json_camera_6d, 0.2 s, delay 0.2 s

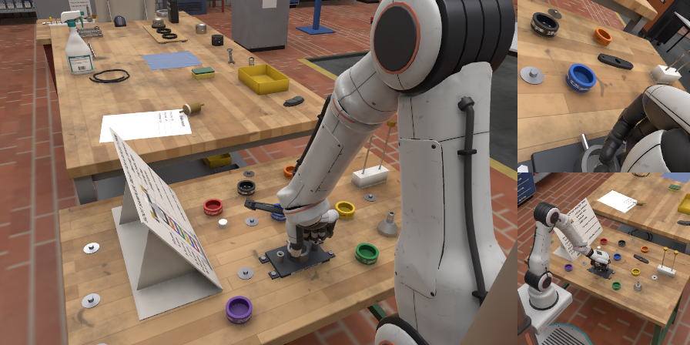R 104 196 975, -3 84 55, 34 -50 79, 0, tips 25 51 154, 26 79 156, 9 62 96, -14 59 85, -31 58 77. Base. Camera 725, 3 -84 -55
{"arm": {"position": [0.104, 0.196, 0.975], "rotation": [-0.938, -0.210, 0.275, 0.344, -0.504, 0.792], "gripper": 0.000, "thumb": [0.025, 0.051, 0.154], "index": [0.026, 0.079, 0.156], "middle": [0.009, 0.062, 0.096], "ring": [-0.014, 0.059, 0.085], "little": [-0.031, 0.058, 0.077]}, "base": [0.000, 0.000, 0.000]}

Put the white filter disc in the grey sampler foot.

{"arm": {"position": [0.104, 0.196, 0.976], "rotation": [-0.939, -0.209, 0.275, 0.344, -0.503, 0.793], "gripper": 0.006, "thumb": [0.025, 0.046, 0.156], "index": [0.025, 0.085, 0.158], "middle": [0.009, 0.062, 0.095], "ring": [-0.014, 0.059, 0.085], "little": [-0.030, 0.058, 0.077]}, "base": [0.000, 0.000, 0.000]}
